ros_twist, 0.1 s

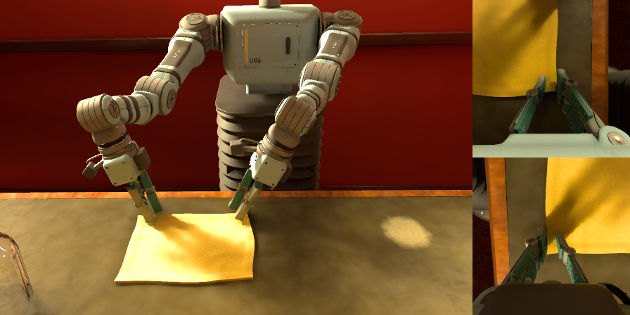R 526 -275 803, -2 29 -96, 100 4 -1, 20. L 522 -79 805, -2 -45 -89, -100 -4 4, 20. Camera 1215 -62 1271, -89 -3 -45, -3 100 -2

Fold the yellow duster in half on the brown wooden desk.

right_twist: {linear: {x: 0.031, y: 0.002, z: 0.003}, angular: {x: -0.02, y: -0.01, z: -0.01}}
right_gripper: {position: 0.009}
left_twist: {linear: {x: 0.024, y: 0.003, z: 0.001}, angular: {x: -0.01, y: -0.12, z: 0.00}}
left_gripper: {position: 0.009}
